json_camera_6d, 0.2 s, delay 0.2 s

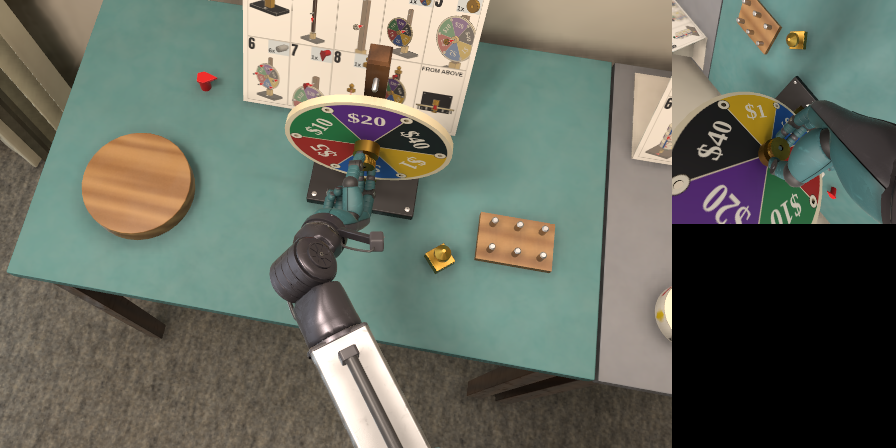R 40 -87 981, 19 -93 31, 27 35 90, 26, tips 16 27 122, 24 69 123, 6 68 123, -8 28 64, -17 31 56. Base. Camera 1131, 0 -32 -95
{"arm": {"position": [0.040, -0.087, 0.981], "rotation": [0.944, 0.082, -0.319, 0.273, 0.350, 0.896], "gripper": 0.026, "thumb": [0.016, 0.027, 0.122], "index": [0.024, 0.069, 0.123], "middle": [0.006, 0.068, 0.123], "ring": [-0.008, 0.028, 0.064], "little": [-0.017, 0.031, 0.056]}, "base": [0.000, 0.000, 0.000]}

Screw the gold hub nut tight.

{"arm": {"position": [0.041, -0.087, 0.980], "rotation": [0.975, 0.211, 0.070, -0.130, 0.290, 0.948], "gripper": 0.029, "thumb": [0.016, 0.026, 0.122], "index": [0.023, 0.071, 0.123], "middle": [0.006, 0.068, 0.123], "ring": [-0.008, 0.028, 0.064], "little": [-0.016, 0.031, 0.057]}, "base": [0.000, 0.000, 0.000]}
